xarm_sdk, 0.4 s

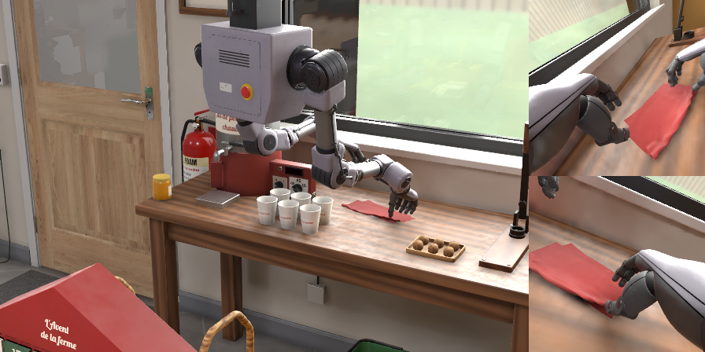R 559 -113 837, 4 30 -95, 99 11 8, 39, tips 15 23 124, 23 78 126, 5 76 126, -14 78 122, -34 75 109. L 593 103 928, 1 -28 -96, -88 45 -14, 44, tips 15 -17 124, 23 -76 125, 5 -76 125, -13 -77 122, -34 -77 109. Base. Camera -1612 -1636 1850, 67 67 -32, 70 -71 -1
right.set_servo_cartesian([559.1, -113.5, 836.9, 175.4, -17.2, 97.6])
right.set_gripper_position(341)
right.move_thumb(15.2, 23.1, 124.5)
right.move_index(23.3, 77.8, 125.8)
right.move_middle(5.0, 75.6, 125.6)
right.move_ring(-13.5, 77.9, 121.5)
right.move_little(-33.9, 74.8, 109.4)
left.set_servo_cartesian([592.6, 102.9, 928.0, -171.6, -13.7, -119.2])
left.set_gripper_position(388)
left.move_thumb(14.5, -17.4, 124.3)
left.move_index(23.1, -76.1, 125.4)
left.move_middle(5.0, -76.2, 125.3)
left.move_ring(-13.4, -76.7, 121.6)
left.move_little(-34.3, -77.0, 109.4)
base.move(0.0, 0.0, 0.0)

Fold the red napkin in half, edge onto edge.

right.set_servo_cartesian([559.1, -113.4, 836.9, 175.4, -17.3, 97.5])
right.set_gripper_position(191)
right.move_thumb(16.3, 37.2, 120.8)
right.move_index(22.4, 65.7, 124.3)
right.move_middle(5.0, 68.9, 124.4)
right.move_ring(-13.3, 69.8, 121.5)
right.move_little(-32.9, 70.5, 109.4)
left.set_servo_cartesian([592.7, 103.0, 928.0, -171.6, -13.7, -119.2])
left.set_gripper_position(386)
left.move_thumb(14.6, -17.3, 124.4)
left.move_index(23.4, -75.8, 125.4)
left.move_middle(5.0, -76.2, 125.2)
left.move_ring(-13.8, -76.8, 121.5)
left.move_little(-33.9, -77.2, 109.4)
